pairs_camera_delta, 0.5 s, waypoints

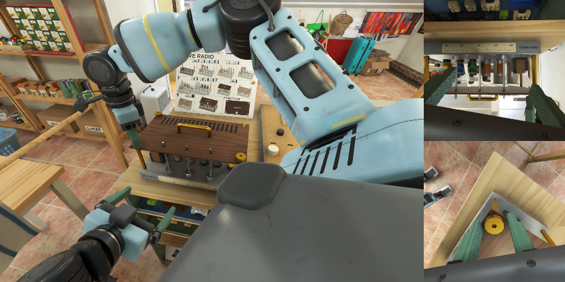R -226 -2 517, 0 77 63, -57 -52 64, 39. L -151 146 420, 21 -21 96, -92 -37 12, 110. Base. Head -55 40. Camera 1336, 0 -77 -64

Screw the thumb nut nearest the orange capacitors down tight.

R: position x=+1 y=+0 z=-1 rotation rx=+0.0 ry=+12.7 rz=+10.7 | L: position x=-1 y=-1 z=-1 | base forward=+0 left=+0 turn_left=+0.0 | head pan=+0.8 tilt=-0.1
